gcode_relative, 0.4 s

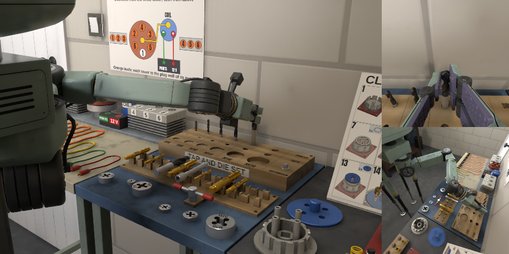R 877 -12 128, 93 1 -36, 1 -100 0, 13. Base. Camera -40 -521 416, 75 59 -30, 62 -78 1

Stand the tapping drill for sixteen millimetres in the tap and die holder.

G91 G1 X0.4 Y-0.2 Z-4.6 A0.0 B0.0 C0.0 S0.0
